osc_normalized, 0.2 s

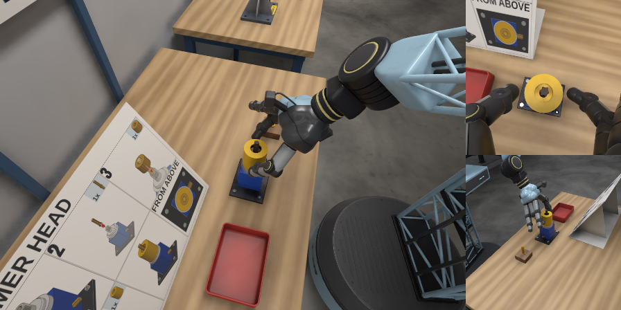R 649 -26 139, 57 -3 -82, -5 -100 0, 74, tips 0 -50 176, 30 120 161, 0 47 178, -30 121 161. Camera 696 323 618, 2 -57 -82, -100 -6 2

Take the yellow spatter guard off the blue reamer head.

[0.000, -0.001, -0.003, 0.000, 0.000, 0.000, 0.04, 0.000, 0.010, 0.000, 0.000, 0.018, -0.013, 0.000, 0.000, 0.000, 0.000, 0.000, 0.000]
